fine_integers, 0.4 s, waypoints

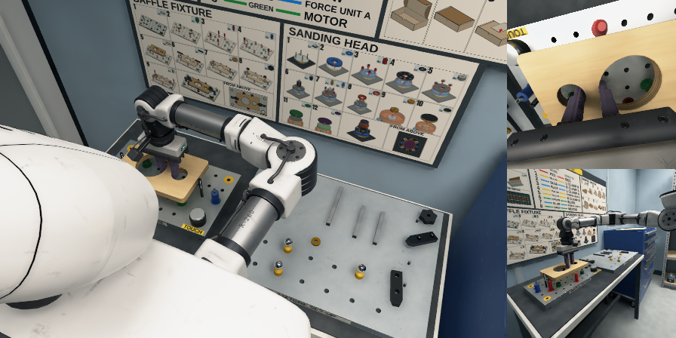R 672 281 86, 0 -1 -100, -2 100 -1, 23. Base. Camera 97 -208 887, 62 27 -74, 39 -92 0
67247,28084,8629,362,-31401,90,2341,0,0,0

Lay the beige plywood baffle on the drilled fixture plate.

67256,28071,6765,366,-31412,42,1016,4,0,1
